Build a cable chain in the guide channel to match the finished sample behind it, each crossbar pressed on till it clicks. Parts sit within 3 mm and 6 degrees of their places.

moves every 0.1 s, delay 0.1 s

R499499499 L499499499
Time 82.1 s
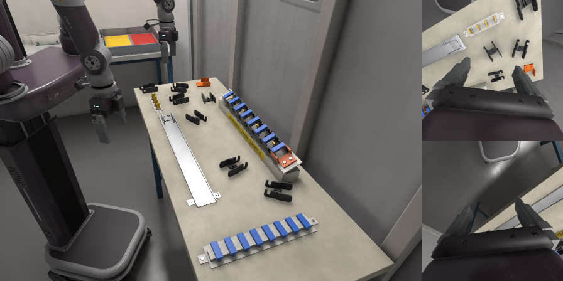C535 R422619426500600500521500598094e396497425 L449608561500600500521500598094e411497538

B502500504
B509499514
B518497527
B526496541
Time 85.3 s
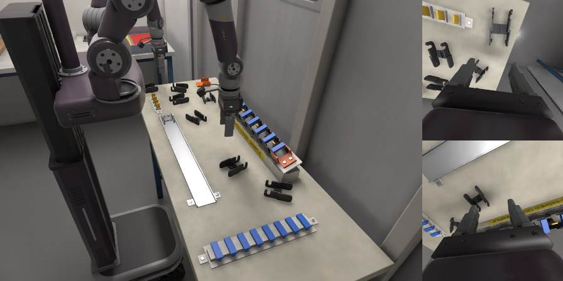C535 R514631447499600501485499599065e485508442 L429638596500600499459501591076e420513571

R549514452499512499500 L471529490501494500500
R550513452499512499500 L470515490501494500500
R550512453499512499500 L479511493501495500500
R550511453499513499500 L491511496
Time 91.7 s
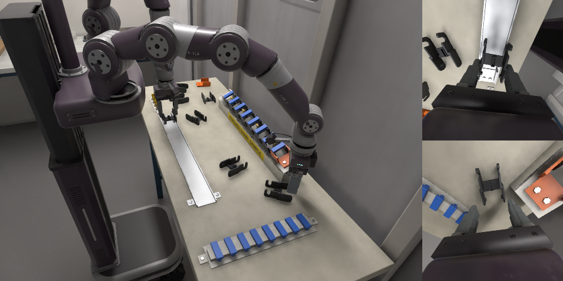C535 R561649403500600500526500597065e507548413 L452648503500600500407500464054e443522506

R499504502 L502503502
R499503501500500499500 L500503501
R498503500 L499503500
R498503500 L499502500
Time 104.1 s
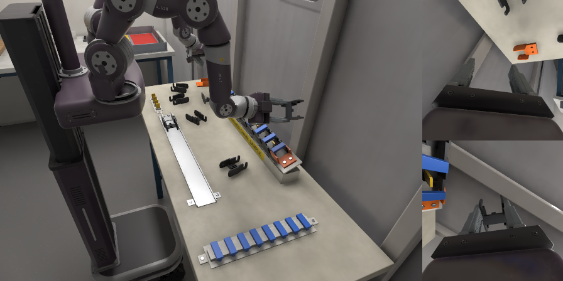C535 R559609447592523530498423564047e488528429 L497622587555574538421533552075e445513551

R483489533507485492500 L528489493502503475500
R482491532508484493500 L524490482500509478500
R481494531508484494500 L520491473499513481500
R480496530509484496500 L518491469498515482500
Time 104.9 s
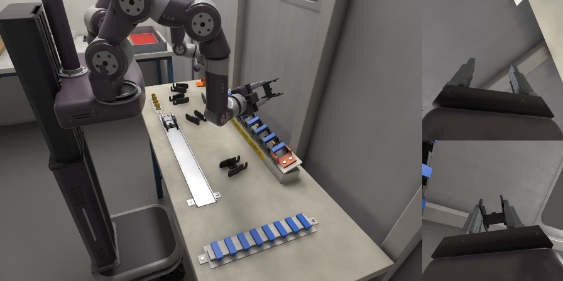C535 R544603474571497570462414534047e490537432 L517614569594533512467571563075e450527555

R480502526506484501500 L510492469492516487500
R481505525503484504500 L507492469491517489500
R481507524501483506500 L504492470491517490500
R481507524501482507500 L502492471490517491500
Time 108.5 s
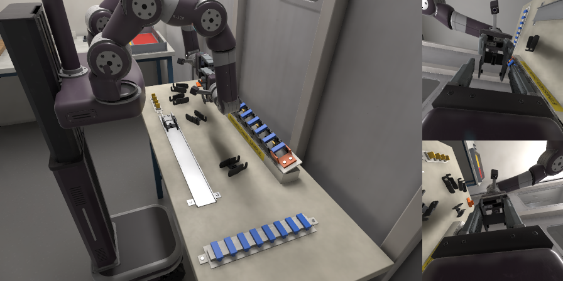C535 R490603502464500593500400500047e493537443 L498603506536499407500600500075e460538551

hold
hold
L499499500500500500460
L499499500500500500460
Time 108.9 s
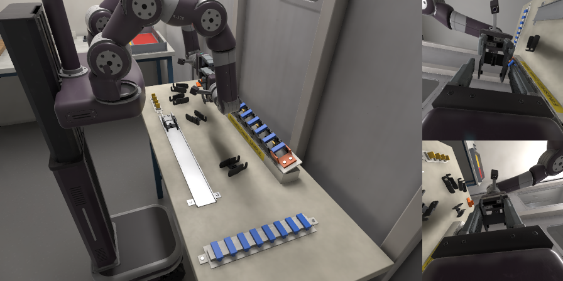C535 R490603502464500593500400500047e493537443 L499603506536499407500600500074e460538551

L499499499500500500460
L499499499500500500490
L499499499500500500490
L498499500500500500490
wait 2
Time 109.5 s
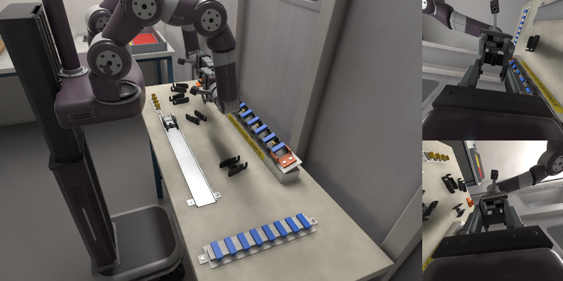C535 R490603502464500593500400500047e493537443 L499603506536500407500600500054e460538551

L499499499
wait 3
R499500500500500499515
hold
hold
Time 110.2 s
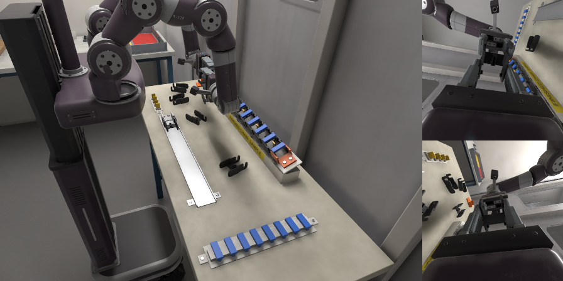C535 R490603502464500593500400500049e493537443 L499603506536499407501600500054e460538551

hold
R500499497
R502499492
R506499483
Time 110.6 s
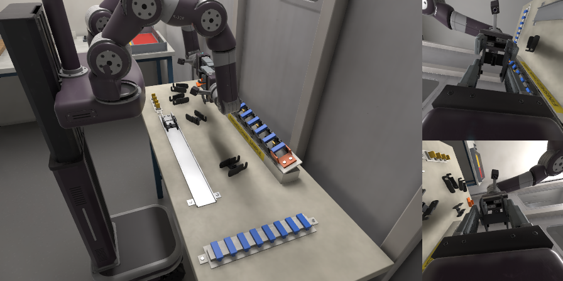C535 R490603502464501593500400501062e493537443 L499603506536500407500600500054e460538551

R510499473
R517500470501502499500
R525500472502507496500
R530501482503511492500 L500500500500499500500
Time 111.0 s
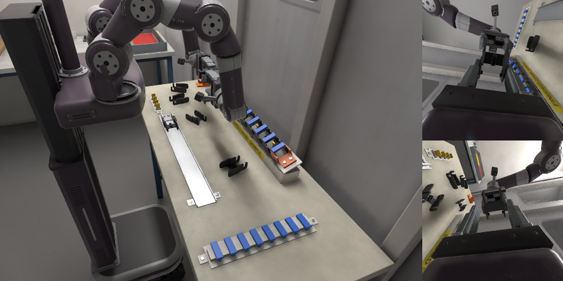C535 R497603491466500594498400500062e495538435 L499603505536500407500600500054e460538551

R532502496504514490500 L503500501500498500500
R534503505505517489514 L507500502500496500500
R533503507505518488500 L511501503501493499500
R533503504502517488500 L515502504501490499500
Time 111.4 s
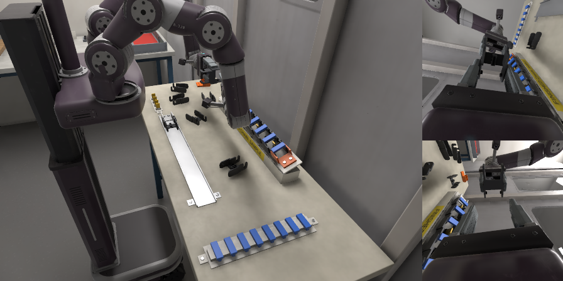C535 R511605489487497599483402495076e497541430 L501604506540500408500600500054e460538551

R534503500497517490500 L520501505500487499500
R535504498494518490500 L525501506499485498500
R534504496493518490500 L527501507499484497500
R534503495492518491500 L527502509498483497500
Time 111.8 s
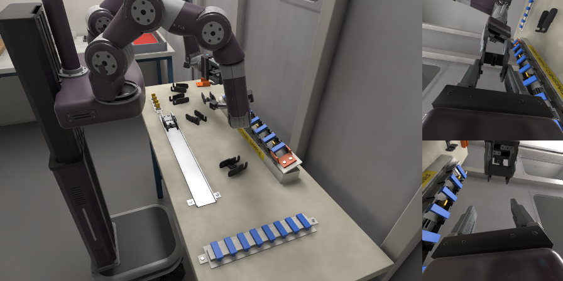C535 R526607489512502599467406506076e496541430 L511604508557498418503600500054e461539549

R534503494492518491500 L525502511498482498500
R531504492491518492500 L521503513500482501500
R528504487490518494500 L516504515503482504500
R526504482489518494500 L513504515504482505500
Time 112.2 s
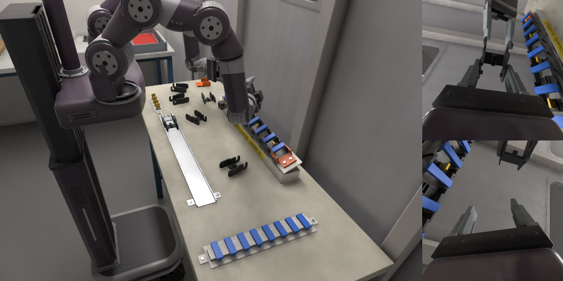C535 R540609485537511592461412526076e495538430 L522606513576497435503600500054e463541546

R525504480488518494500 L511503516503481505500
R523505478488518495500 L510504517502481504500
R521505476488517496500 L508504518502481504500
R518505473487517498500 L505504519502481505500
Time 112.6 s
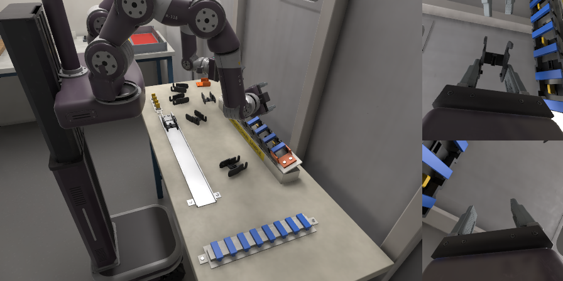C535 R552611475562523575465423553076e492533430 L528608521592506461495600504054e463537540

R515505470487518500500 L500504521502481507500
R514505468487518501500 L495505522501481508500
R513505468487517501500 L492505522501481507500
R512506466486517503500 L491505523501481507500
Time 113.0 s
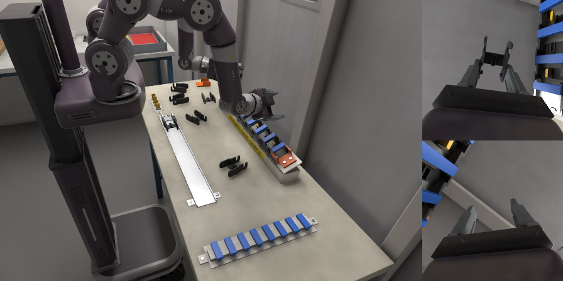C535 R558614463577534555479433571076e490530430 L527610529597515484485599504054e463534537

R509507465486517505500 L491505524500480507500
R507506464486516507500 L490506525499480507500
R506507463486516508500 L489506525498480509500
R501508464484513511500 L488505524498480510500
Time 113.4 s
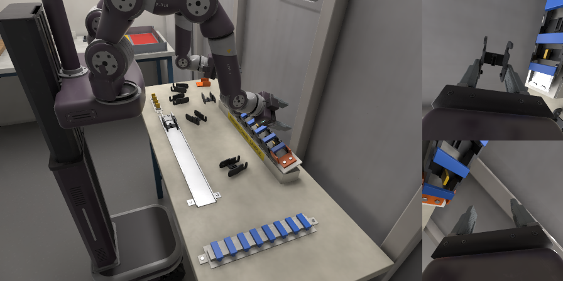C535 R562617448583549528502448586076e488525430 L524613540596526511474597498054e462530532

R495510467481509516500 L488505524498480510500
R486511475480502519500 L487505523497479509500
R477510487481493520500 L485505521496479509500
R470510495483487519500 L482505518496478509500
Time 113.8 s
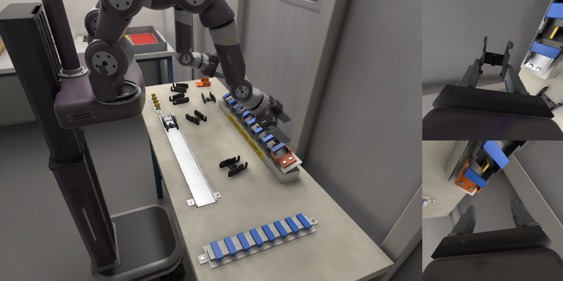C535 R557622435567574505515479597076e485518431 L518616551582541540463591482054e461524526

R467510498485485519500 L480505513494478510500
R465510499486483519500 L477506509493478511500
R463510499488482519500e495494501 L474507505493478511500
R462508500490481518500e492497500 L470508496492480511500
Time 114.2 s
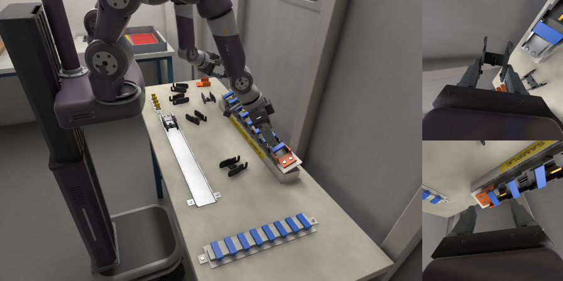C535 R545627435547588502497499600076e484515431 L511619555562555556458584464054e460520522

R462507500491481518500e492499501 L465509483489483512500
R461506499493481518500 L464510471488490514500
R461506498494481518500 L468510460487497514500
R462510498495481518500 L474510454487503514500
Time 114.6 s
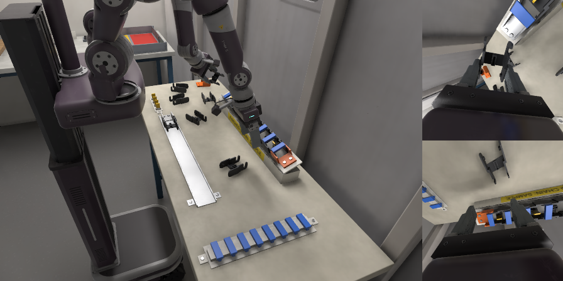C535 R529630434522598501468506595076e481514431 L497623547538573557453568444054e458515515

R465515499497482517500 L478510451487509514500
R473523499498486513500 L479510451487513513500
R486532500499493507500 L476510451487513512500
R494534500 L473510452487513513500
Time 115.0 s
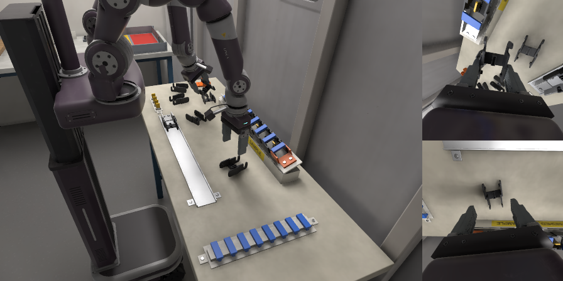C535 R517638434501600500446501584076e484517432 L487628526529588538434547442054e455510507

R497530500 L471509453487513513500
R499521500 L467509455487513513500
R499513500 L463509457487514513500
R499507501 L462509461488513513500
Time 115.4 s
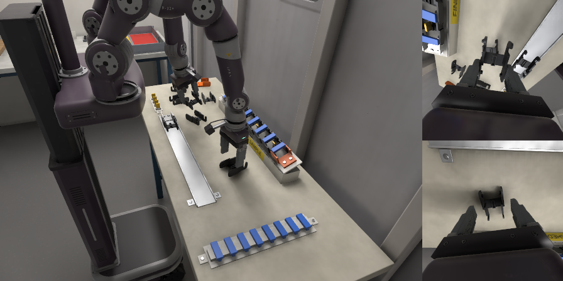C535 R516650433500600500446500584076e490527432 L474632506516597517417523450054e452508500

L464508465489512512500
L471513471491510510500
R499499500 L479521480493507507500
L487526489496504504500
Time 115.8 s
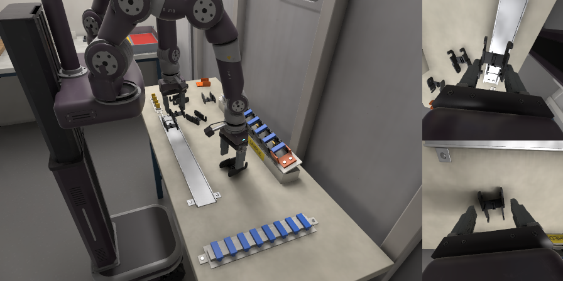C535 R516652434500600500446500584076e491529432 L461638492502600503407503463054e451510494

L493524497
L497519500
L499512500
L499506500
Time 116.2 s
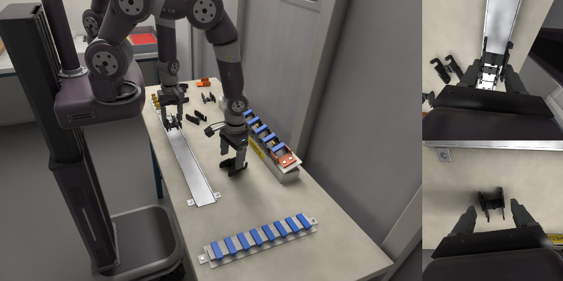C535 R516652434500600500446500584076e491529432 L458648490500600501406500465054e450520493

hold
L498500501
hold
hold
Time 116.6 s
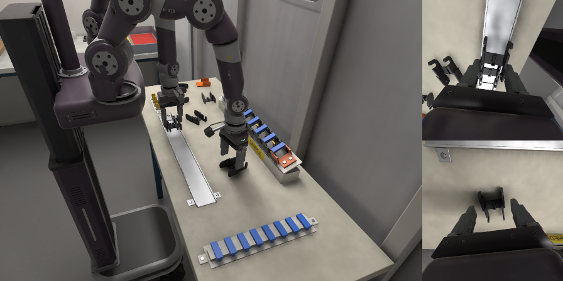C535 R516652433500600500446500584076e491529432 L458649490500600500406500465054e450522493

L499499500
hold
R499499501
hold
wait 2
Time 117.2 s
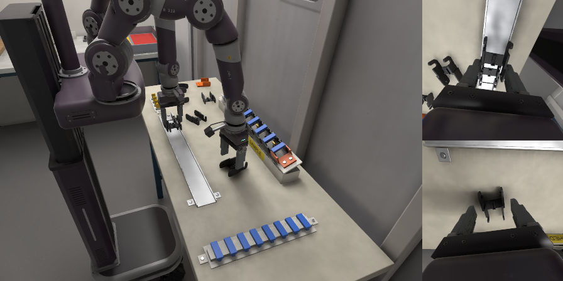C535 R516652434500600500446500584076e491529432 L458649490500600500406500465054e450522493

L498500501
R499501501500499500500 L498502502499500500500
R499502501 L499504502
R499503500 L499503502
R498504500 L499502501
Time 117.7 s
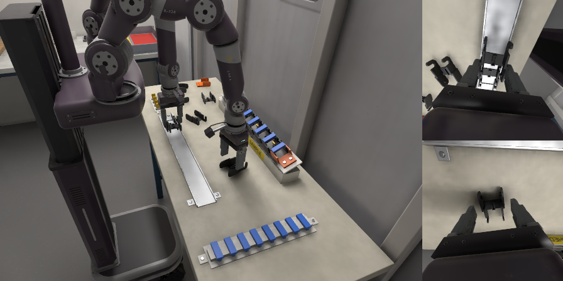C535 R516653434500600500445500584076e491530432 L458650491500600500406500465054e450523494

R498505500 L499502500
R499504500 L498503500
R499504500 L498504500
R499504501 L499505500
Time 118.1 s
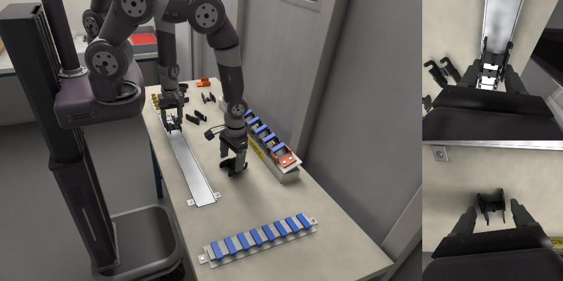C535 R516655433500600500445500584076e492532432 L458652491500600500406500465054e450525494

R499503501 L499505501
R499503501 L499504501
R499504500 L498505501
R498504500 L499505500
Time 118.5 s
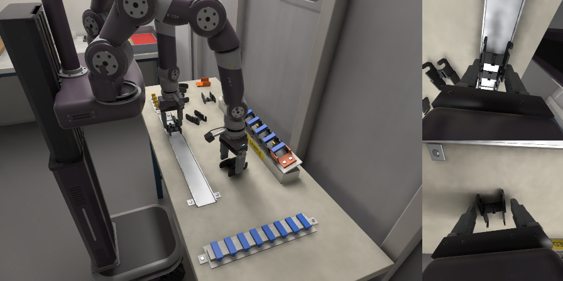C535 R516657434500600500445500584076e493534432 L458654491500600500406500465054e450527494

R499503501 L498505500
R499502501 L499505500
L499505501
L499505501
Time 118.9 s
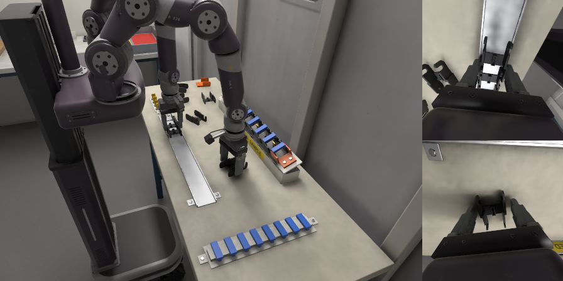C535 R516659434500600500445500584076e494535432 L458657491500600500406500465054e450530494

L499505501
L499504501
hold
R500499501
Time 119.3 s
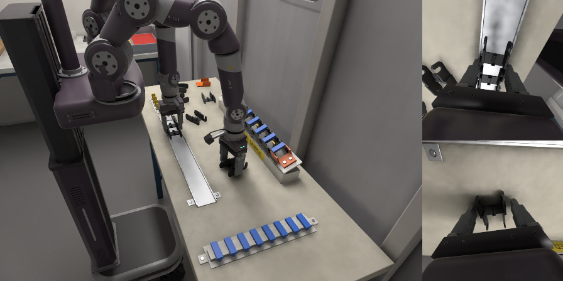C535 R516659434500600500445500584076e494535432 L458658491500600500406500465054e450532494

hold
hold
L499499501
hold
hold
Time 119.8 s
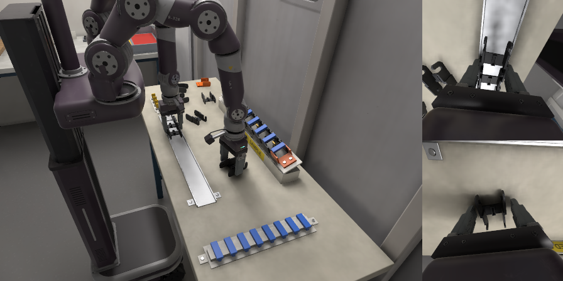C535 R516659434500600500445500584076e494536433 L458658491500600500406500465054e450532495

hold
R498499500500500500460 L498500500500500500521
R499499500500500500460
R499499500500500500460
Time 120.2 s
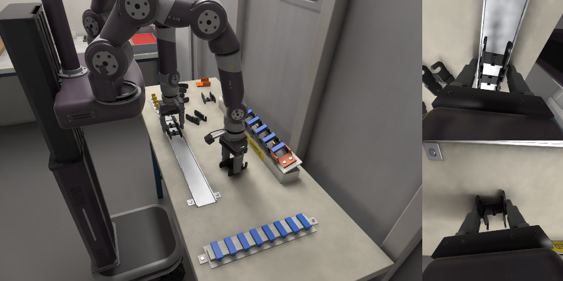C535 R516659434500600500445500584055e494536432 L458658491500600500406500465075e450532494

R499499501500500499490
R498496501500500499490 L499497501
R498486501500501500490 L499490501
R496475503500503500500 L498483503500498500500
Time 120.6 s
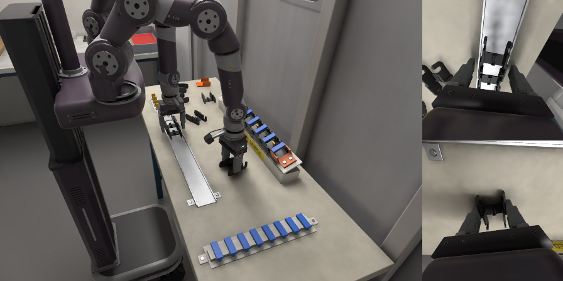C535 R516657434500600500446500584055e493533432 L458657491500600500406500465075e450530495

R485466511500513500500 L493475511500492500500
R474464519500523500500 L488472521500484500500
R466475526500530501500 L483479532500475500500
R462489530500534501500 L480489540501469500460
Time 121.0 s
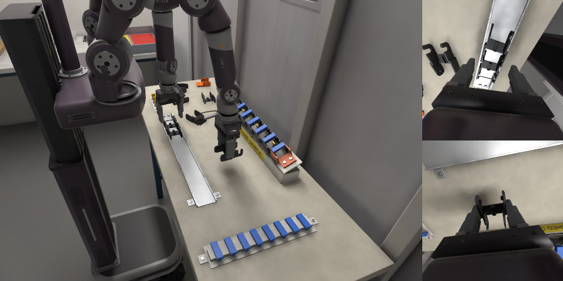C535 R507644441501600499473501596055e484520438 L454646499500600499417500444075e445520502

R462498531501535501500 L479496543501466500460
R462500530501536501500 L478499543501465500468
R461499529501536500500 L477501543501465501500
R461499529501536500500e476497523 L477501543501466501500e494501519
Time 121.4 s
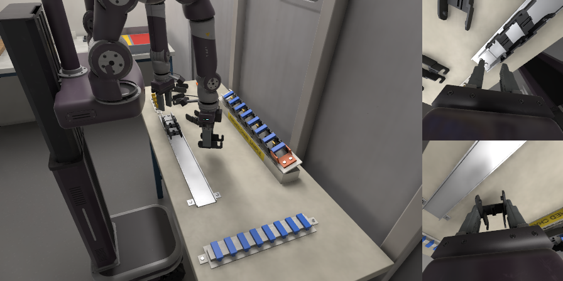C535 R491643454501600499526501596055e476518448 L446645518500600499455499411035e436519518

R461499529501535500500 L476501543501466500500
R461499530501535501500 L476500543500466500506
R463498531500536501500 L477500543501466500500
R465500529500535501500 L479501541502467501500
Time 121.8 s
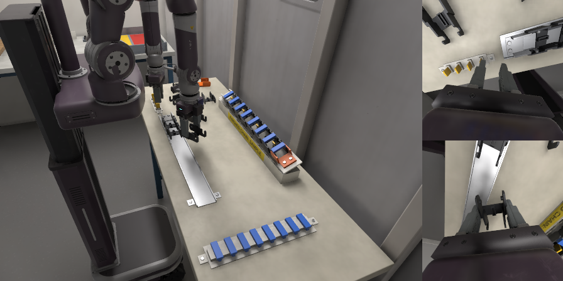C535 R477643465500600500567500574055e469517457 L437646534501600498498498400031e430519529

R471504525500531500500 L483502534502472501500
R475508521500525500500 L486505525501479501500
R482511513501516500500 L491510512501489501500
R489512505501509500500 L497513503
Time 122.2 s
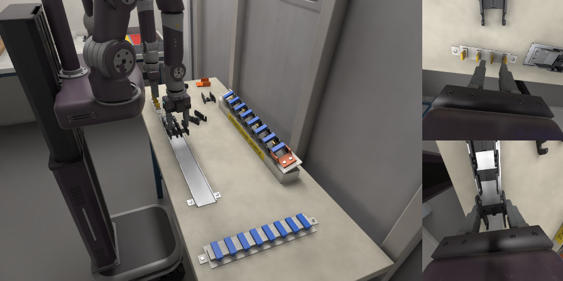C535 R465646475501600499591500540055e462518470 L431648547501600499534499406031e424520541

R496508501501504501500 L500508499
Re490505485 L501502499501500500500
Re491502487
Re500500502
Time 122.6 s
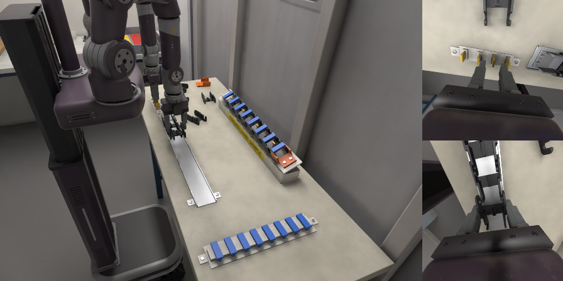C535 R464649476500600500594500535055e459522469 L431651547500600500535500406031e424524542

Re500499501
Re492502489
Re500500500 L499499499
hold
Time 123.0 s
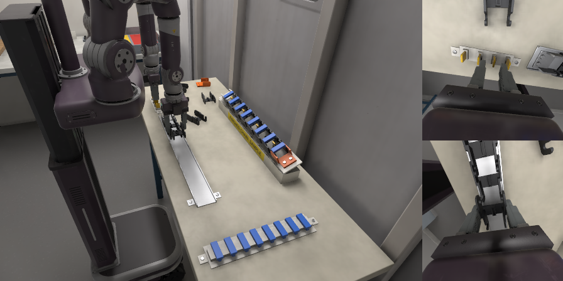C535 R463649477500600500593500536055e459522469 L431651547500600500535500406031e424524542

hold
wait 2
Re499501498 L500499499
R500500498
Re493502489
